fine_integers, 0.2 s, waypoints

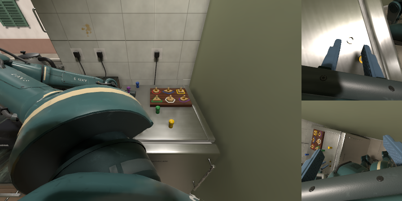R 187 -237 580, 60 31 -74, -2 -92 -40, 110. L 187 421 53, 32 -48 -82, -84 -54 -1, 38. Base. Head 60 38. Camera 72 75 469, 39 68 -62, 87 -50 0
18715,-23707,57958,-26139,2070,-8658,11000,18737,42118,5280,24149,-13270,7679,3817,0,0,0,10477,6645

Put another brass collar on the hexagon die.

18716,-23710,57958,-26140,2071,-8658,11000,19230,41371,3981,24163,-13255,7664,3817,-11,-12,0,10470,6645
